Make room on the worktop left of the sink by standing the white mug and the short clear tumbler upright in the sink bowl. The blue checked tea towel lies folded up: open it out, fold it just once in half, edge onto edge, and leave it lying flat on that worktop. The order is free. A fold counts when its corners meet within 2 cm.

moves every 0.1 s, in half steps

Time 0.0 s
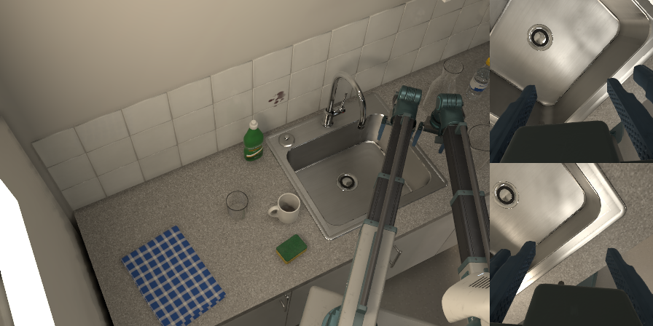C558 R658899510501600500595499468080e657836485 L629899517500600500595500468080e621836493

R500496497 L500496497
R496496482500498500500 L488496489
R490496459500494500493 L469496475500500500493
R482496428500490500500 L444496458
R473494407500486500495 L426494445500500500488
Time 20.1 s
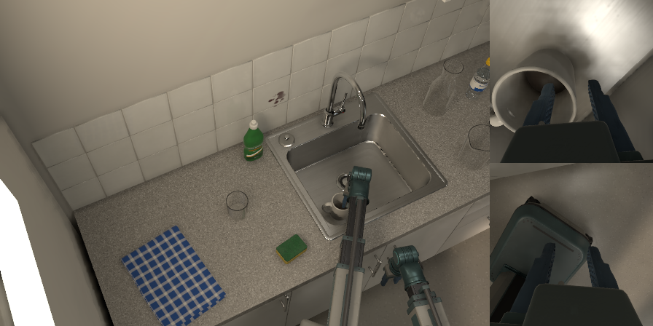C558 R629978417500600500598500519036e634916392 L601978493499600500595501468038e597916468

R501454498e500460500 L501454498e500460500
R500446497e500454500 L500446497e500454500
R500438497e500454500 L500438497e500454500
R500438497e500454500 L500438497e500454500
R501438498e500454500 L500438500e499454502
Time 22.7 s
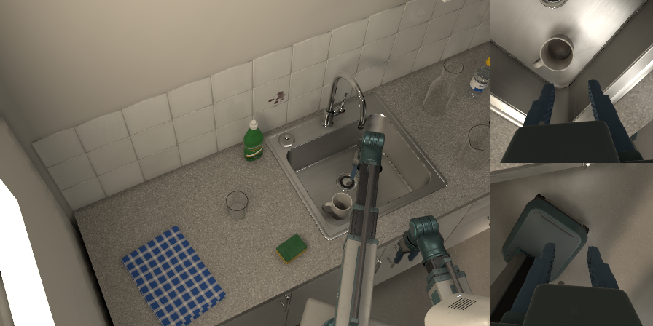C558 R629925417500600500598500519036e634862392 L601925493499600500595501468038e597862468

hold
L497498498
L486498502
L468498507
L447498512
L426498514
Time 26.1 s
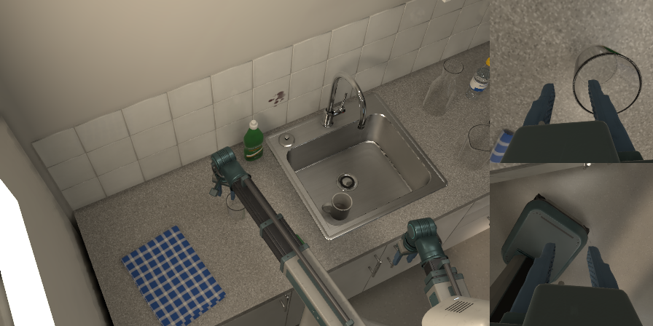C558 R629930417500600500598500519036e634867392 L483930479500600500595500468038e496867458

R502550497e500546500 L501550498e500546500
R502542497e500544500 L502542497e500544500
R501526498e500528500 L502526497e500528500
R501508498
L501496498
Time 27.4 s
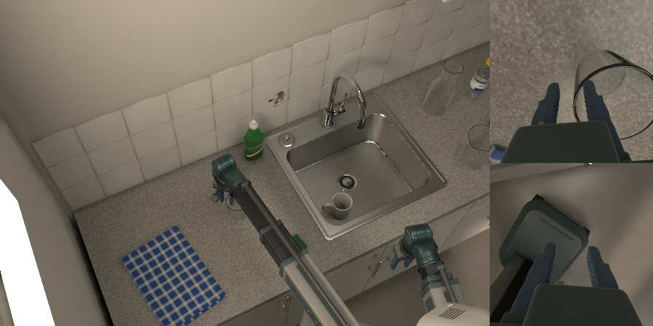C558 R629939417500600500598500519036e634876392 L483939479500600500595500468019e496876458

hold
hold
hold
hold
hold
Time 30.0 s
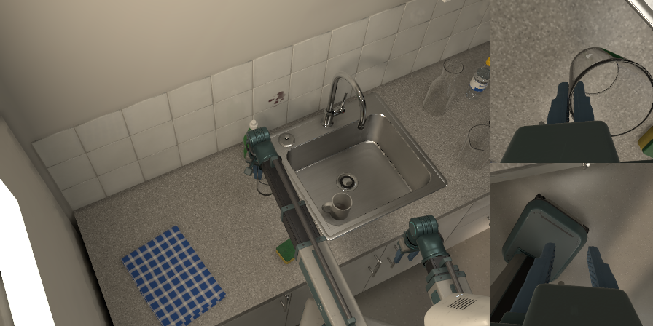C558 R629925417500600500598500519036e634862392 L513925497500600499595500468004e520862473

L593496552
L593496549
L594496550
L597496550
L599496551
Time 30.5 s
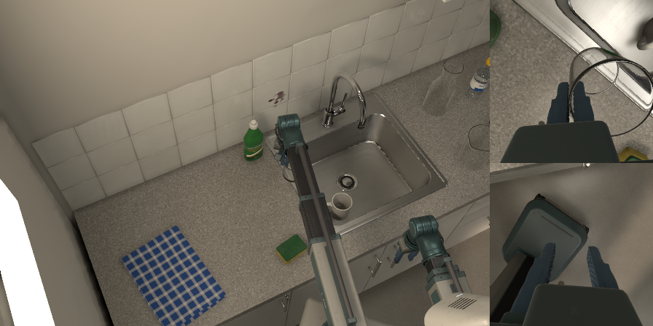C558 R629925417500600500598500519036e634862392 L538925511500600500595500468004e541862485

L598496553
L593496552
L587496550
L579496542
L566496532
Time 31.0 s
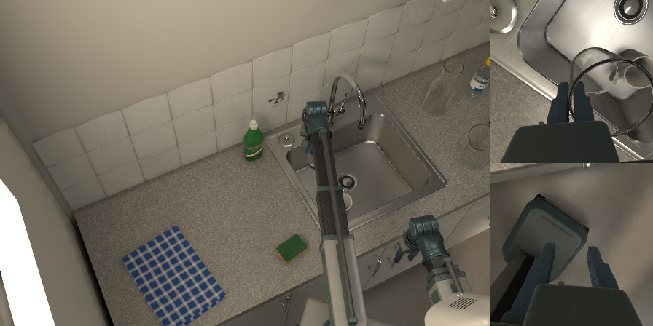C558 R629925417500600500598500519036e634862392 L561925524500600500595500468004e561862498

L550496523
L536496516
L520496507
hold
hold
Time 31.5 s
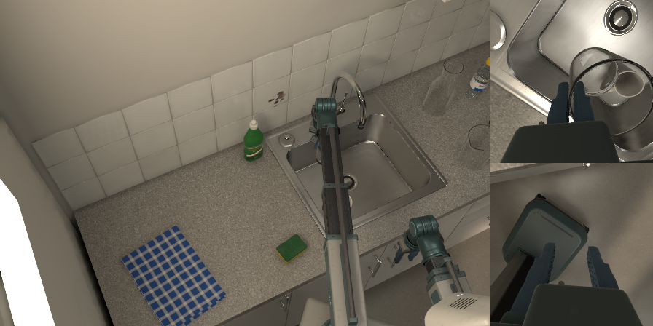C558 R629925417500600500598500519036e634862392 L567925528500600500595500468004e567862502

hold
hold
R501500498 L500498497
R501508498e499510502 L500504497e499510502
R500518497e500522500 L501516498e499522502
R500530497e500532500 L501526498e502532501
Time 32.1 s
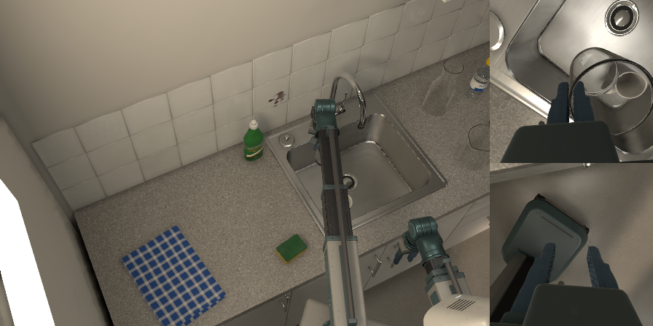C558 R629927417500600500598500519036e634864392 L567927528500600500595500468004e567864502

R501540498e500540500 L501538498e500540500
R501548498e500544500 L502546497e500544500
R501558498e500546500 L502554497e500546500
R501556496e500546500 L500554497e500546500
R501558496e500546500 L500554497e499546502
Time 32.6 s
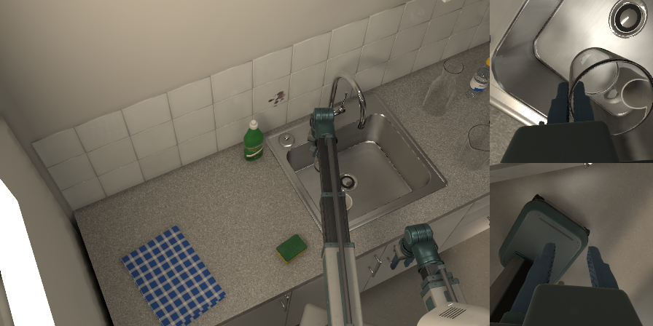C558 R629938417500600500598500519036e634875392 L567938528500600500595500468004e567875502

R500556497e500546500 L500552497e499546502
R501556498e499546502 L501552498e500546500
R501558498e500546500 L501554498e500546500
R501558498e500546500 L501554498e500546500
R501556498e500546500 L502554497e500546500
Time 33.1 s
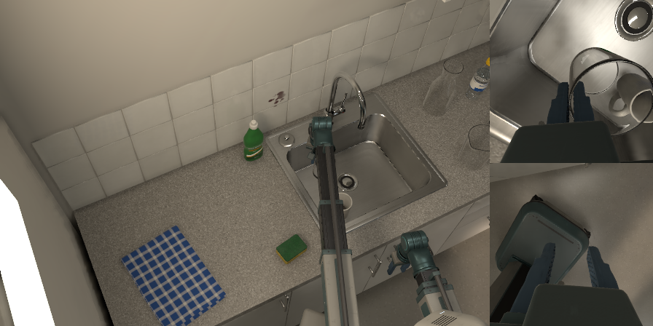C558 R629952417500600500598500519036e634888392 L567952528500600500595500468004e567888502

R501556498e500546500 L502552497e500546500
R500556497e500546500 L500554497e500546500
R500554497e500546500 L500552497e499546502
R500556497e500546500 L500552497e499546502
R501556498e500546500 L501552498e500546500
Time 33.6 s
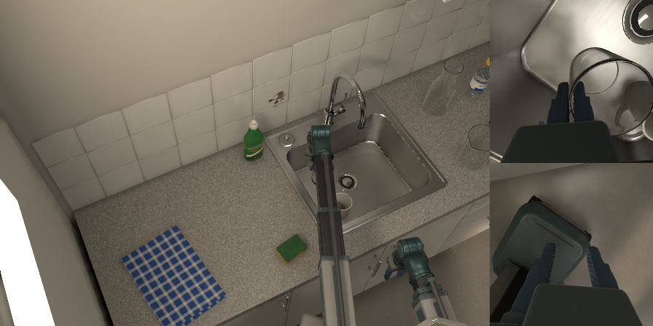C558 R629965417500600500598500519036e634900392 L567965527500600500595500468004e567900502

R502556497e500546500 L501552498e499546502
R501554498e500546500 L501552498e500546500
R501552498e500546500 L501550498e500546500
R501546498e500546500 L501544498e500546500
R500536497e500538500 L501532498e500538500
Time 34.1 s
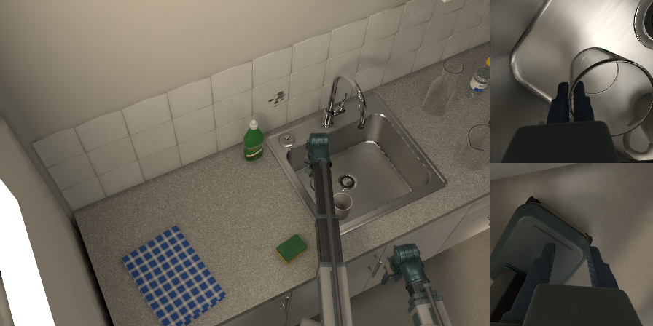C558 R629977417500600500598500519036e634913392 L567977528500600500595500468004e567913502

R500520497e500522500 L500516497e500522500
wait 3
R501498498
hold
hold
L501496498
R501500498 L501498498
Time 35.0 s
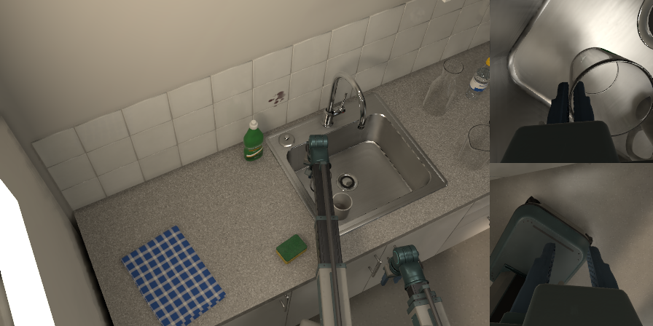C558 R629979417500600500598500519036e634916392 L567979528500600500595500468004e567916502

R501502498 L502500497
R501504498 L502502497
R500506497 L501502498
R500506497 L501504498
R500508497 L501504498
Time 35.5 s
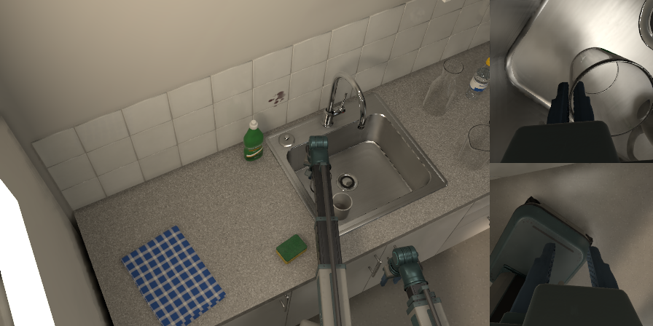C558 R629980417500600500598500519036e634917392 L567980527500600500595500468004e567917502

R501508498 L500504497
R501496498e500498500 L498494499e503498500
hold
hold
hold
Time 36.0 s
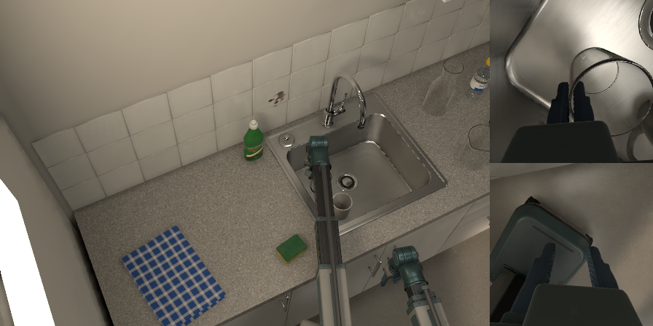C558 R629980417500600500598500519036e634917392 L567980527500600500595500468004e567917502

hold
L501496498500500500534
hold
hold
hold
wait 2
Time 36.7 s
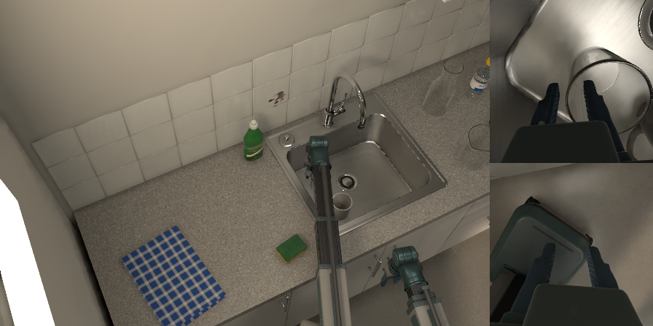C558 R629980417500600500598500519036e634917392 L567980527500600500595500468034e567917502

hold
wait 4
L500496497
R501494498 L500492497
R501484498e500486500 L500482497e498486499
R500470497e500472500 L501468498e500472500
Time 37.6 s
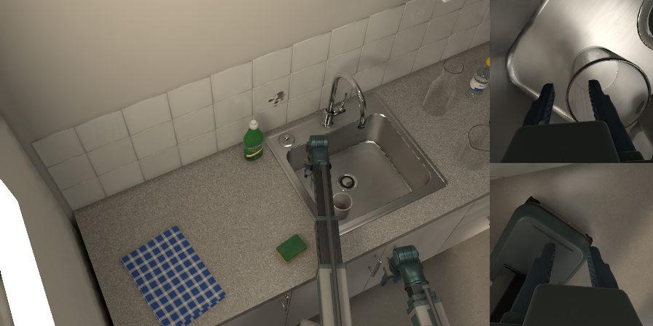C558 R629979417500600500598500519036e634916392 L567979527500600500595500468038e567916502

R500456497e500462500 L501456498e500462500
R500446497e500456500 L501446498e500456500
R501438498e499454502 L500436497e500454500
R501438498e499454502 L500436497e500454500
R501440498e500454500 L500438497e500454500
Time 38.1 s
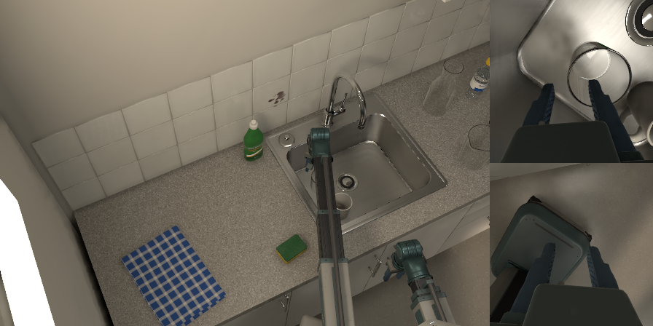C558 R629966417500600500598500519036e634905392 L567966527500600500595500468038e567905502

R500438497e500454500 L501438498e500454500
R500440497e500454500 L501438498e500454500
R501438498e500454500 L501438498e500454500
R501438498e500454500 L501436498e500454500
R501438498e500454500 L500438497e500454500
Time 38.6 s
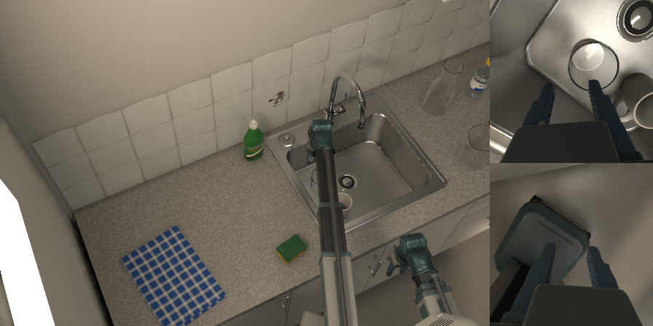C558 R629954417500600500598500519036e634892392 L567954528500600500595500468038e567892502

R500438497e500454500 L500438497e498454499
R500440497e500454500 L500438497e500454500
R500442497e500454500 L501440498e500454500
R501448498e500454500 L501448498e500454500
R501462498e500464500 L501460498e500464500
